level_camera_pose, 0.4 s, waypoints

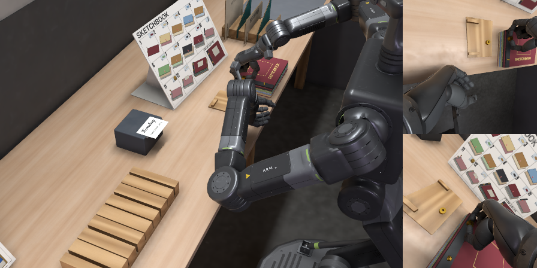R 156 975 1417, 0 100 0, -98 0 22, 5, tips 17 33 106, 18 61 107, 7 45 63, -10 43 56, -22 42 51. L 216 927 1185, 83 38 41, 51 -82 -25, 18, tips 15 -30 125, 21 -64 126, 4 -63 126, -12 -64 122, -27 -66 109. Base. Camera 1016, 0 66 75, 100 0 0
R539744604500600500402500522005t500500500i500500500m500500500r500500500l500500500 L554732546583538541551418475018t500500500i500500500m500500500r500500500l500500500 B500500500

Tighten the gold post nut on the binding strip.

R539744604500600500404500529000t502508496i501492496r500499500 Lm500499500r500499500
